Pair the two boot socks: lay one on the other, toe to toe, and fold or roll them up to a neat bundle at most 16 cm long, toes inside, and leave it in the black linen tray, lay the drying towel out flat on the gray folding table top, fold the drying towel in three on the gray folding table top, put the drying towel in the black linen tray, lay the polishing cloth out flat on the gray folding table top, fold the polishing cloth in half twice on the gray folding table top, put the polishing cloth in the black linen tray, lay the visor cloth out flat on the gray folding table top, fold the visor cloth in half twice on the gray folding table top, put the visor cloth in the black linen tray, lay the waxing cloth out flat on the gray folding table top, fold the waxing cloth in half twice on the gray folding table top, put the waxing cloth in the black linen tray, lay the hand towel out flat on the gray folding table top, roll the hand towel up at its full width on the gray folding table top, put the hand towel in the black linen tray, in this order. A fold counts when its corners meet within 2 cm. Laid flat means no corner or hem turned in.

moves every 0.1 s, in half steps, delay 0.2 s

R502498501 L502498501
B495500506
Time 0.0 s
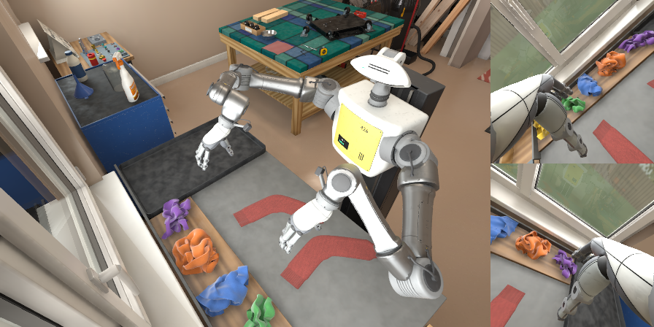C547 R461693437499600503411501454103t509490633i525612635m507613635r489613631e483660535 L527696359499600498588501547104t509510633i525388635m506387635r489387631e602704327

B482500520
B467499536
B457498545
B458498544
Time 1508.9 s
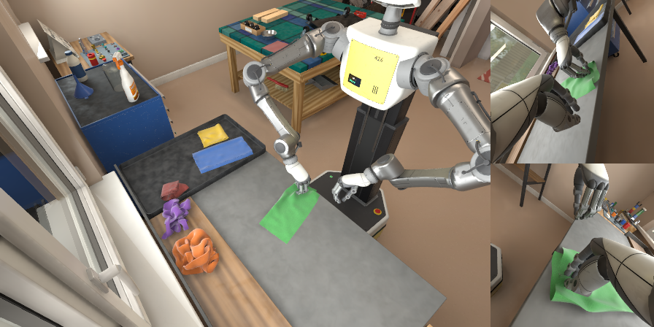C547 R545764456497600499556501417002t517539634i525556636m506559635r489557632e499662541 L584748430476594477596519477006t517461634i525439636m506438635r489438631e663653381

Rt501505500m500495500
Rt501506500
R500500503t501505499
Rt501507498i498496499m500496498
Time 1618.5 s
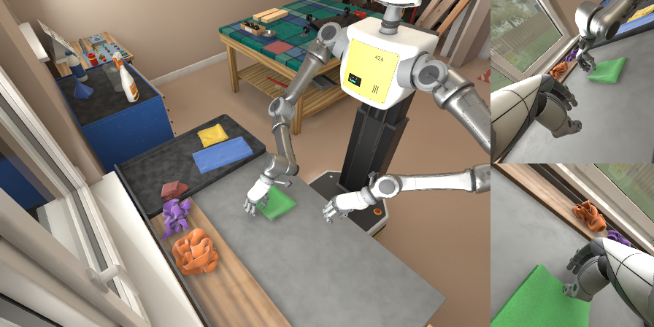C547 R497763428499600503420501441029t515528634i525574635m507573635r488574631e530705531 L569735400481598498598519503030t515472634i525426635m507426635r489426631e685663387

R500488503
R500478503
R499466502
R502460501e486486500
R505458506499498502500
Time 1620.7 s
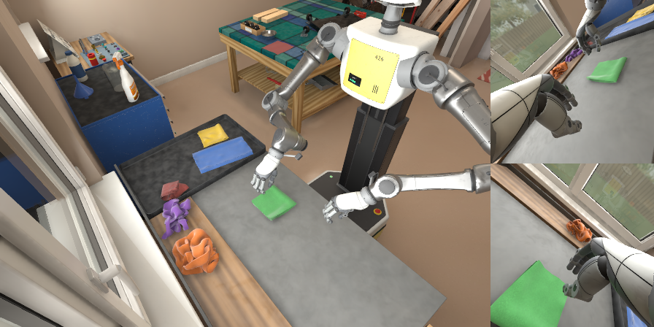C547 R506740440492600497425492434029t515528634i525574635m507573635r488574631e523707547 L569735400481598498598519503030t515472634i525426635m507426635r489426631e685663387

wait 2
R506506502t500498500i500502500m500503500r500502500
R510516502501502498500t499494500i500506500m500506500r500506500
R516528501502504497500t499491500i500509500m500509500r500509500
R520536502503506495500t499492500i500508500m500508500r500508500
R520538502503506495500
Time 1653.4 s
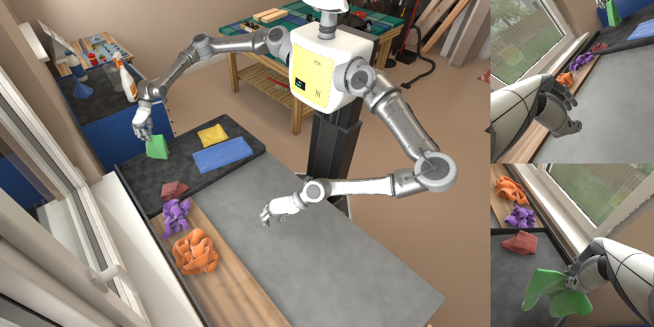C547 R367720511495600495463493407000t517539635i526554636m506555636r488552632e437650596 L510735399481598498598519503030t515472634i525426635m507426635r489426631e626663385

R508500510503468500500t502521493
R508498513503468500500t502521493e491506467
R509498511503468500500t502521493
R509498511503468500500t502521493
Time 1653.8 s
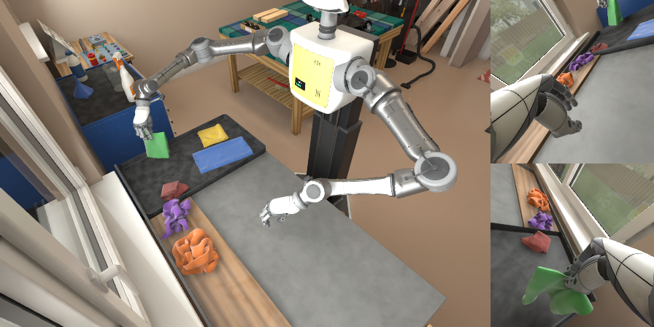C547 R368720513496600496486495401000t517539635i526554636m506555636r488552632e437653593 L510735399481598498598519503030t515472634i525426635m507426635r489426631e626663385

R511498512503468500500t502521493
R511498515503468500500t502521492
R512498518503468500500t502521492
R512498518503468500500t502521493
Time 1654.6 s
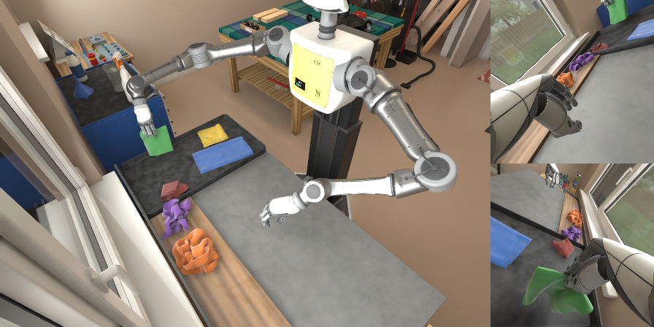C547 R371721519498600497533498406000t517539635i526554636m506555636r488552632e435655582 L510735399481598498598519503030t515472634i525426635m507426635r489426631e626663385

R512502518503474500500t502521493
R511500512503480500500t502521492
R509498509t502520492
Rt502520492
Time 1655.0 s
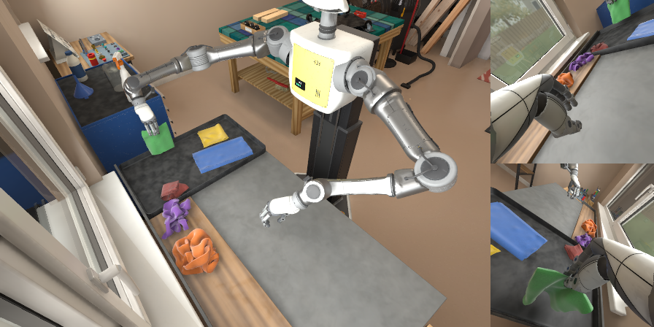C547 R372721523498600498553499415000t517539635i526554636m506555636r488552632e434655576 L510735399481598498598519503030t515472634i525426635m507426635r489426631e626663385

Rt502520493
Rt502521493
Rt502521493
Rt502521493
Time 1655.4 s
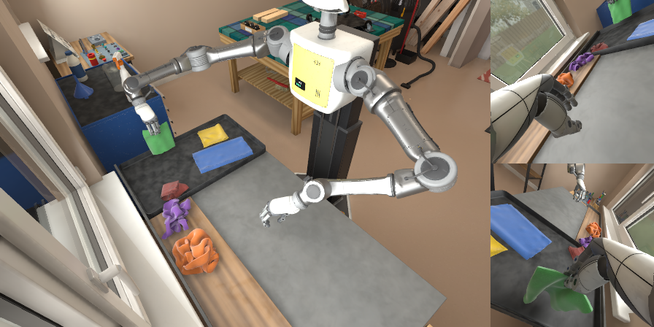C547 R373722524498600499557500417000t517539635i525553635m506555636r488552632e434655575 L510735399481598498598519503030t515472634i525426635m507426635r489426631e626663385

R504498501t502521493
Rt502521493
Rt502521493
Rt502521493
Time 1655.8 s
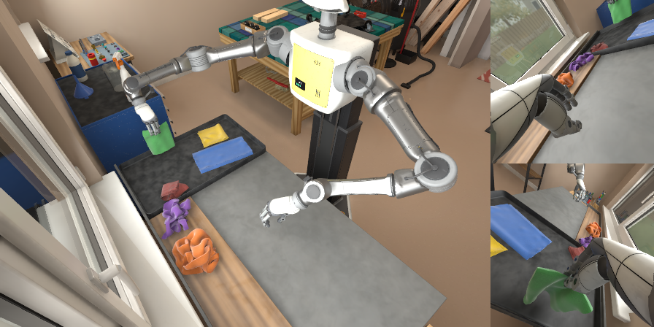C547 R373722524498600499556500417000t517539635i525553636m506555636r488552632e434655575 L510735399481598498598519503030t515472634i525426635m507426635r489426631e626663385

R504498501t502521493
Rt502521493
Rt502521493
Rt502521493
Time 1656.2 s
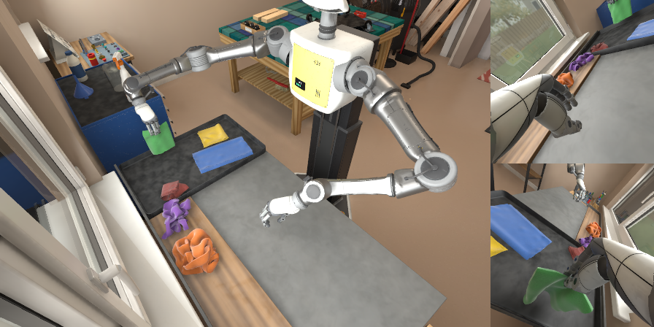C547 R373722524498600499556500417000t517539635i525553636m506555636r488552632e434655575 L510735399481598498598519503030t515472634i525426635m507426635r489426631e626663385

Rt502521492
Rt502521492
Rt502521492
Rt502521493
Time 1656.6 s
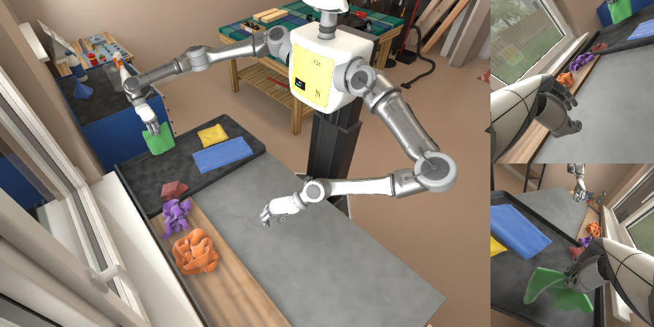C547 R373722524498600499556500417000t517539635i526554636m506555636r488552632e434655575 L510735399481598498598519503030t515472634i525426635m507426635r489426631e626663385

Rt502521493
Rt502521493
Rt502521493
Rt502521493
Rt502521493
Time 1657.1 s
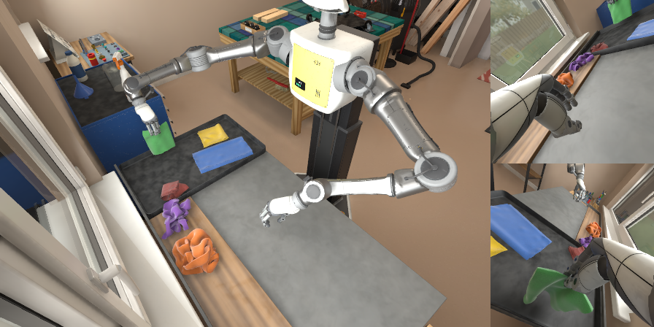C547 R373722524498600499556500417000t517539635i526553636m506555636r488552632e434655575 L510735399481598498598519503030t515472634i525426635m507426635r489426631e626663385

Rt502521493
Rt502521492
R503506502t502521492
R502516504t502521492
R502526504t502521493
R503532502502498501500t502521493
R509532494503500502500t502521493
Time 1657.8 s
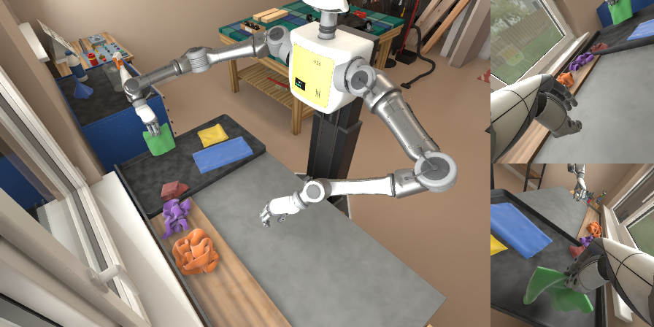C547 R373724524498600499556500417000t517539635i525553636m506555636r488552632e434656574 L510735399481598498598519503030t515472634i525426635m507426635r489426631e626663385

R516528484505500503500t502521493e501508496
R521522478507500505500t502521493
R524520473508500506500t502521493
R526522470507500507500t502521492
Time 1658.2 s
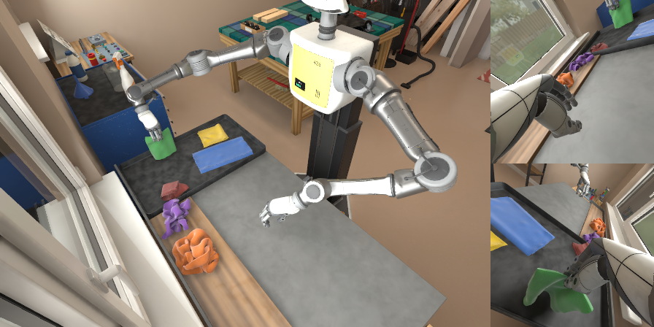C547 R374731522497600502557503418000t517539635i526553636m506555636r488552632e435658572 L510735399481598498598519503030t515472634i525426635m507426635r489426631e626663385

R525524471509500509500t502521492
R523524474510500507500t502521493
R521524473511500508500t502521493
R521526473513500509500t502521493
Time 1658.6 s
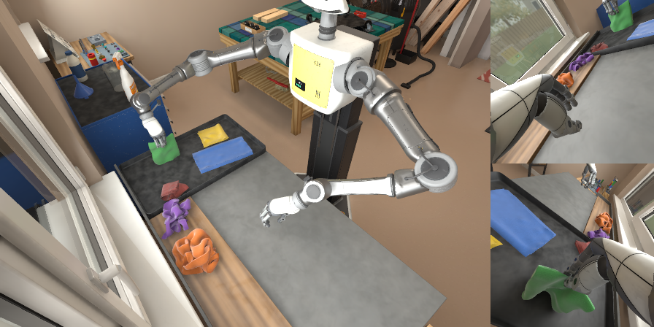C547 R379736516492599508556512418000t517539635i525553636m506555636r488552632e435660575 L510735399481598498598519503030t515472634i525426635m507426635r489426631e626663385

R522526472513500509500t502521493
R523526474512500511500t502521492
R524528476512500511500t502521492
R523530477513500509500t502521493
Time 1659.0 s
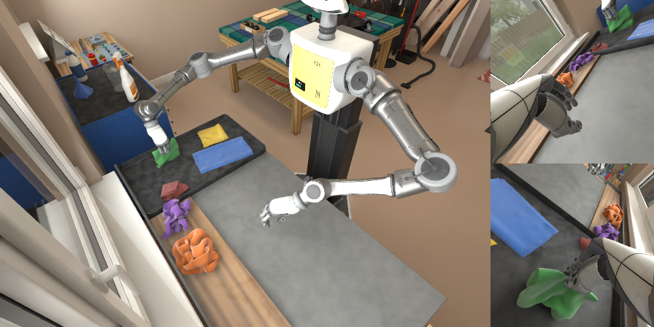C547 R383742511486597518555523420000t517539635i525553636m506555636r488552632e435662573 L510735399481598498598519503030t515472634i525426635m507426635r489426631e626663385

R522530476515500510500t502521493
R519530477516500511500t502521493
R519532477515500510500t502521493
R519530477515500510500t502521493
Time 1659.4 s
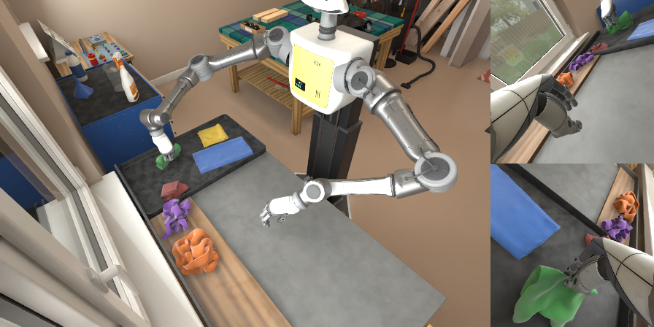C547 R387749506478594528553535423000t517539635i525553636m506555636r488552632e436664570 L510735399481598498598519503030t515472634i525426635m507426635r489426631e626663385

R521528478516498511500t502521492
R522526476516498511500t502521492e508508454
R520526475515500513500t502521492
R518520478512500511500t502521493
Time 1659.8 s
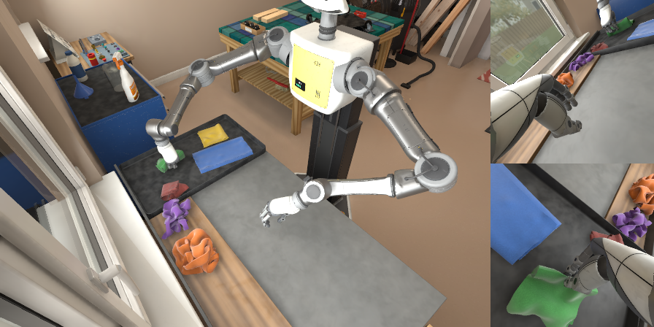C547 R390755501471588539550548428000t517539635i525553636m506555636r488552632e437667563 L510735399481598498598519503030t515472634i525426635m507426635r489426631e626663385

R514514483510500507500t502521493
R507506493t502521493
Rt502521493
Rt502521493
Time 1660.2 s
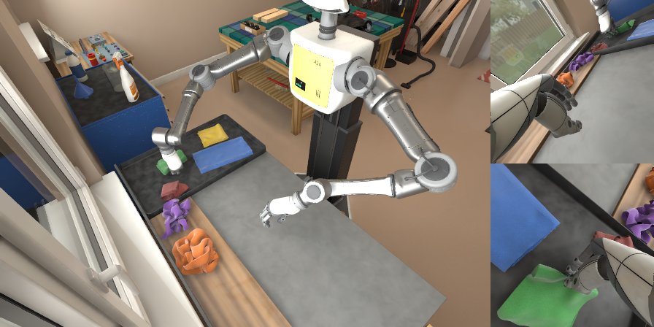C547 R393759497466582546547557433000t517539635i525553636m506555636r488552632e438669556 L510735398481598498598519503030t515472634i525426635m507426635r489426631e626663385

Rt502521493
R502498501t502521492
Rt502521492
Rt502521492
R500498503t502520493
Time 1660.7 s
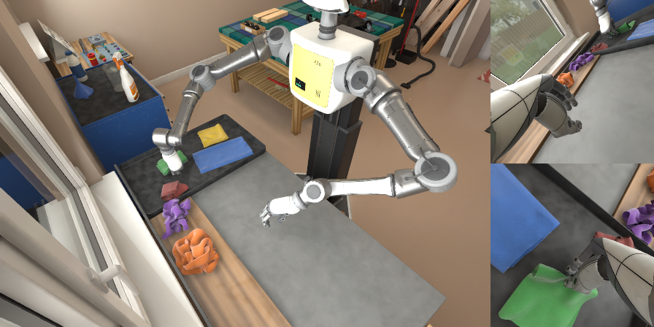C547 R393759497466582546546557433000t517539635i526553636m506555636r488552632e439669555 L510735399481598498598519503030t515472634i525426635m507426635r489426631e626663385

Rt502521493
Rt502521493
Rt502521493
Rt502521493
Rt502520493
R502496501t501514495i498494498m500498498r500505500
R504494501496500499500t500501498i500508501m501509499r500514501
R507490497491500496500t498490499i500518500m500515499r500519500
R508488496489500492500t498487499i500519499m500514499r500513500
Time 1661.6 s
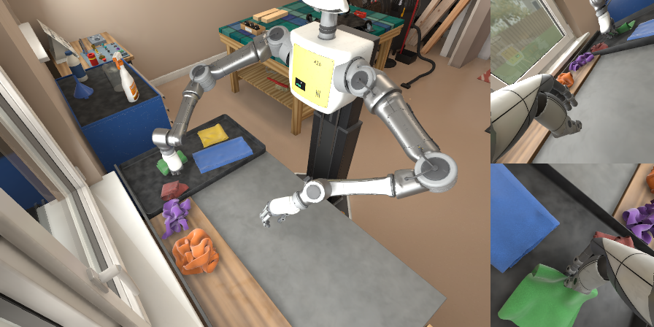C547 R393759497466582546546557433000t517539635i525554636m506555636r488552632e439669555 L510735398481598498598519503030t515472634i525426635m507426635r489426631e626663385

R509490494485500490500i499515499m500512500r500509499
R506492495481500489500t499495500i499506500m500506500r500506500
R504496498481500489500m500502500
R503498500482500487500
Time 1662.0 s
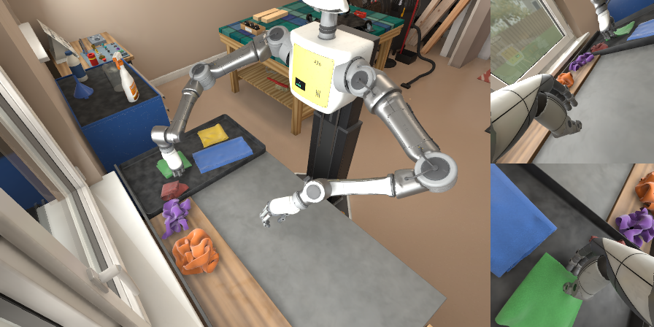C547 R395758495470587539549549428027t515528634i525573635m506571635r488570632e438669558 L510735398481598498598519503030t515472634i525426635m507426635r489426631e626663385

R503498500482500487500
R503500500482500487500
R504502501482500487500
R504502501482500487500
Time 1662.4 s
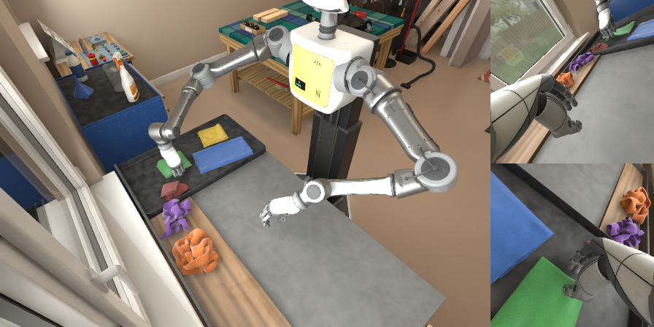C547 R395758494478594527553535423030t515527634i524574636m506574635r488574632e438670562 L510735398481598498598519503030t515472634i525426635m507426635r489426631e626663385

R502502501481500489500
R502504501481500489500
R502504501482500487500
R503506502482500487500
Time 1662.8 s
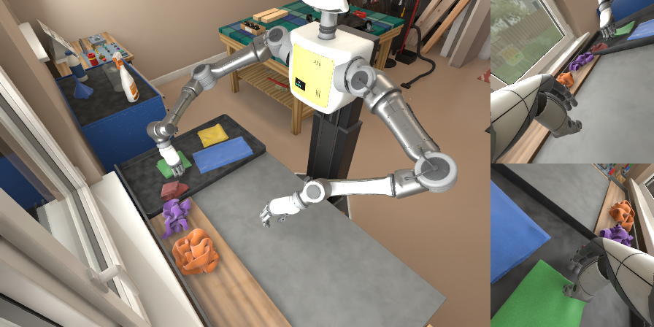C547 R396759493487598514556519419030t515527634i524574636m506574635r488574632e439673564 L510735398481598498598519503030t515472634i525426635m507426635r489426631e626663385

R503506502485500490500
R502504504490500493500
R503502502495500497500
hold
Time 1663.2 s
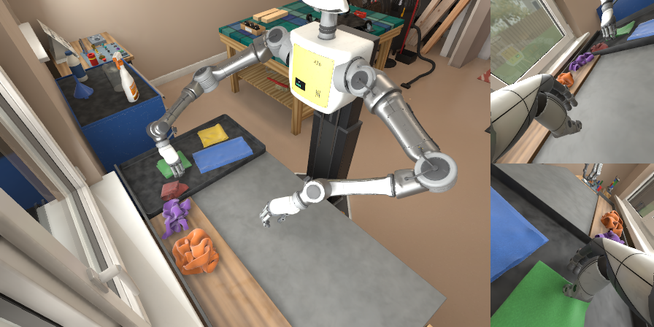C547 R397760492496600502557504418030t515527634i524574636m506574635r488575632e440676563 L510735398481598498598519503030t515472634i525426635m507426635r489426631e626663385

hold
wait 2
R500488503
R500476503
R502464504497506500500e490480518
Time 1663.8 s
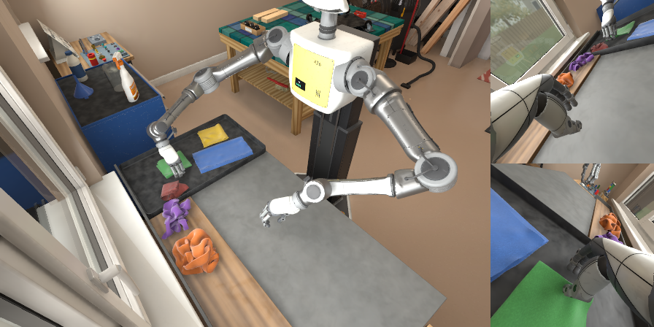C547 R397761492497600500557501418030t515527634i524574636m506574635r488575632e441677563 L510735398481598498598519503030t515472634i525426635m507426635r489426631e626663385

R504456505497510500500
R501454508497518498500
R502456514495526497500
R501456523494530498500
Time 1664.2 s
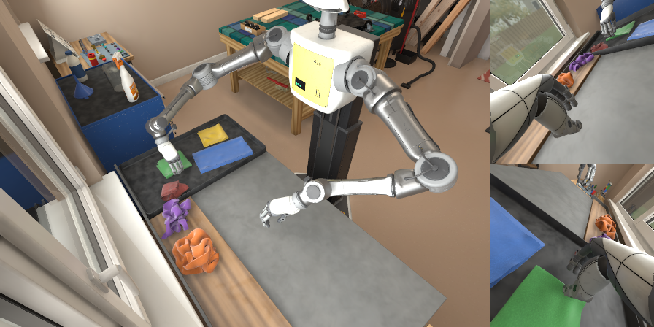C547 R397754492497600499554501416030t515527634i524574636m506574635r488575632e439673568 L510735398481598498598519503030t515472634i525426635m507426635r489426631e626663385

R500458527494528498500
R502468526497524498500
R503478520497518498500
R505488511
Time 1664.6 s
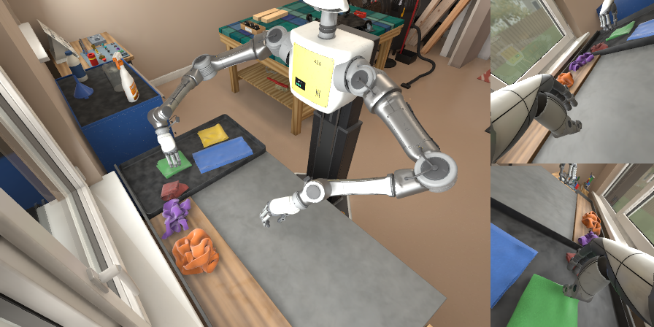C547 R397746496498600496536497407030t515527634i524574636m506574635r488575632e438669582 L510735399481598499598519503030t515472634i525426635m507426635r489426631e626663385

R502494504
hold
R502498501
R502498504500502500500t500498500i500502500m500502500r500502500
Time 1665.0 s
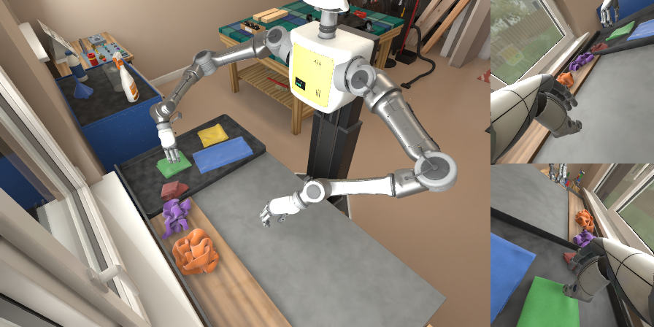C547 R397743498498600495528496404030t515527634i524574636m506574635r488575632e439667588 L510735399481598498598519503030t515472634i525426635m507426635r489426631e626663385

R498500506500506500500t499495500i500505500m500506500r500505500
R496502509500514500500t499492500i500508500m500509500r500509500e498494506
R494504513500522500500t499493500i500508500m500508500
R490504515500528500500t499495500
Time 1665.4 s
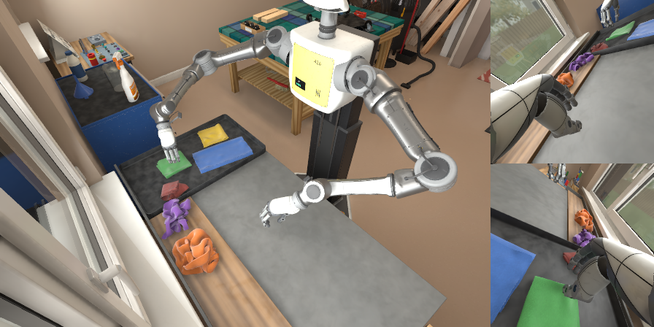C547 R397743498499600495527496404034t514525634i524576636m506576635r488577632e439667588 L510735399481598498598519503030t515472634i525426635m507426635r489426631e626663385

R489506519500530500500
R489508519502532501500
R487506518502532501500
R487506515500532500500
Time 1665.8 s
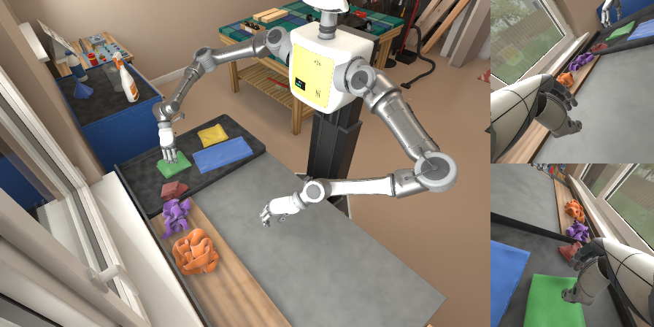C547 R395744501498600496508496400049t513518634i524584636m506584635r488584632e439665593 L510735399481598498598519503030t515472634i525426635m507426635r489426631e626663385

R487508515499530502500
R491510513500530503500
R491510516502532501500
R490508515500532500500
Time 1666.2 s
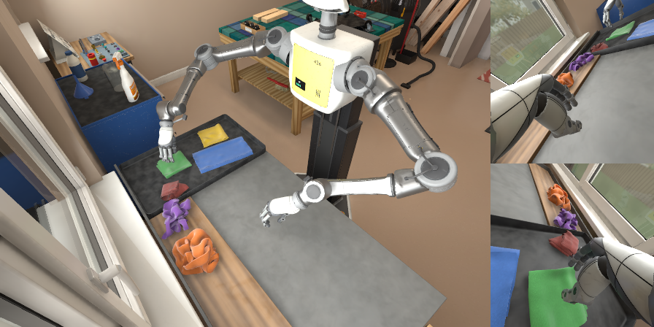C547 R392746504497600497485497401049t513518634i524584636m506584635r488584632e440664598 L510735399481598498598519503030t515472634i525426635m507426635r489426631e626663385

R490508515500532500500
R491508513500530500500
R488510514499530502500
R485512514500532503500e510530502
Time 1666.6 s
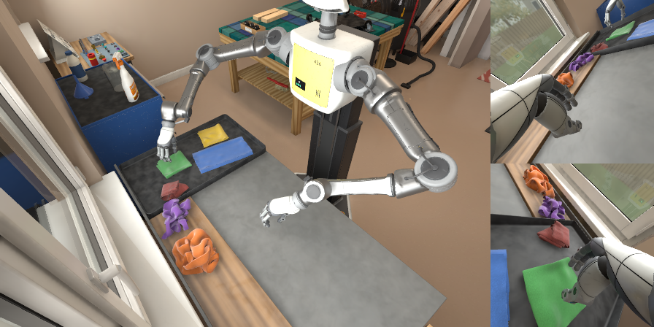C547 R389748507497600499462498408049t513518634i524584636m506584635r488584632e442666601 L510735399481598498598519503030t515472634i525426635m507426635r489426631e626663385

R487514515502532501500
R488512514500532500500
R491516513500532500500
R494520513502530501500
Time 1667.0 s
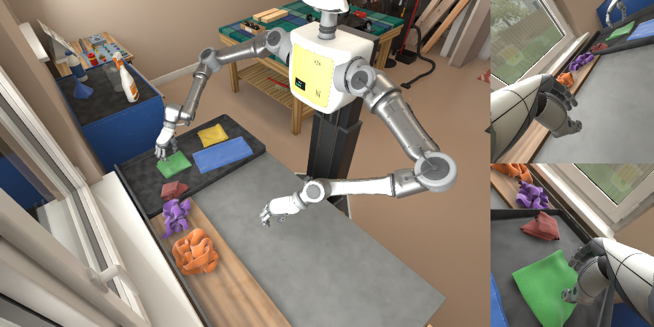C547 R386751510497600500442499419049t513518634i524584636m506584635r488584632e444672602 L510735399481598498598519503030t515472634i525426635m507426635r489426631e626663385

R497528508503528500500
R498534506501524498500
R500532503500516500500
R500528503502510501500
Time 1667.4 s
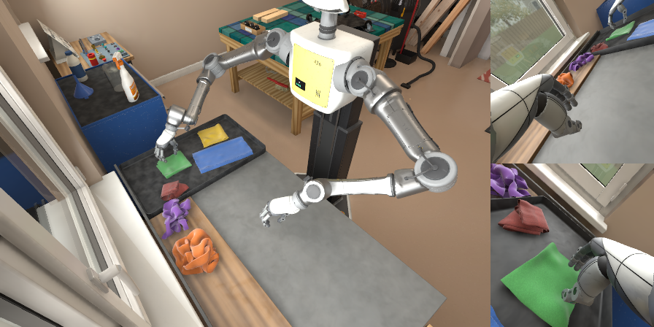C547 R384756512498600502425500434049t513518634i524584636m506584635r488584632e447680602 L510735399481598498598519503030t515472634i525426635m507426635r489426631e626663385

R500516503
R502506501500502500500
hold
hold
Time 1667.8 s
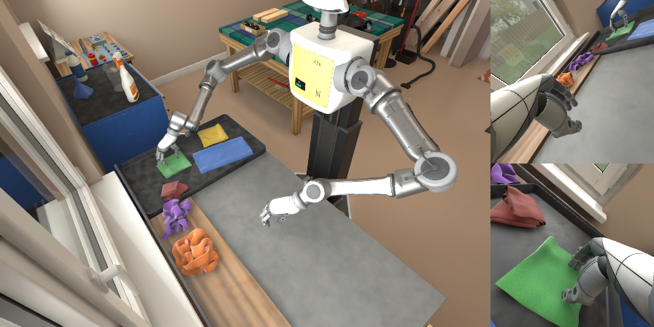C547 R384762512499600503420500440049t513518634i524584636m506584635r488584632e449685600 L510735399481598498598519503030t515472634i525426635m507426635r489426631e626663385

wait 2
R502500501
R502502501
R502504501
R502504501
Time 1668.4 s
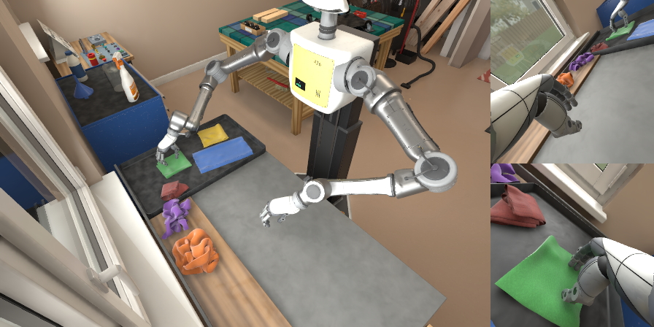C547 R384762512499600502420500441049t513518634i524584636m506584635r488584632e450686599 L510735399481598498598519503030t515472634i525426635m507426635r489426631e626663385

hold
R502502501
R502504501
hold
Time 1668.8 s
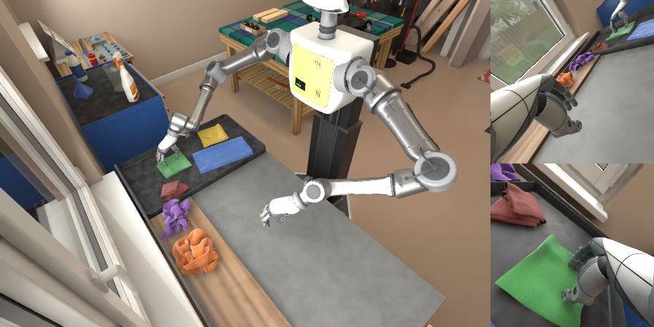C547 R384763512499600502420500441049t513518634i524584636m506584635r488584632e450686599 L510735399481598498598519503030t515472634i525426635m507426635r489426631e626663385

hold
Ri501500500
hold
R498504499
R495504494
R491502491t500501500m500501501
